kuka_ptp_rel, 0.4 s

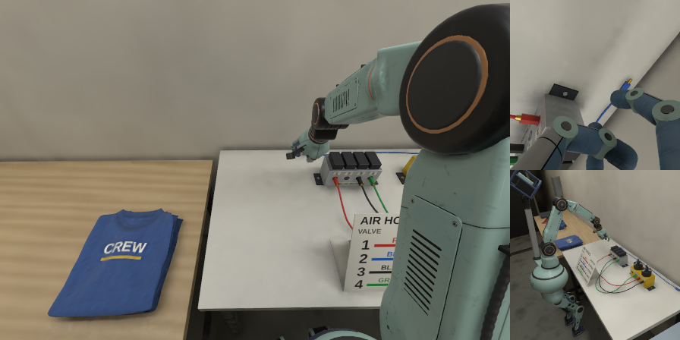R joints 10 17 108 2 26 -2, 529 -94 152, 36 -7 -93, 91 -16 37, 38, tips 0 28 102, 23 14 146, -23 13 147. Torso joints 281. Base. Camera 49 193 670, 66 -15 -74, -22 -98 0

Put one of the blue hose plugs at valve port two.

PTP_REL {A1 2.00, A2 6.06, A3 -8.41, A4 10.30, A5 7.10, A6 -24.24}
GRIP(38.1)
